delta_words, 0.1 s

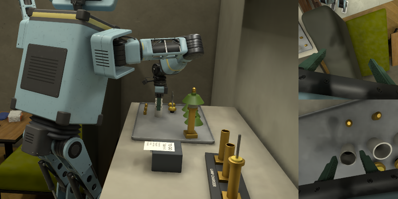R 71 501 1592, 0 100 0, 4 0 100, 57. L -375 170 1794, 0 100 0, -84 0 54, 110. Base. Camera 1382, 1 28 96, 100 -4 0

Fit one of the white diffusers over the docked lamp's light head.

R down 6 L right 0
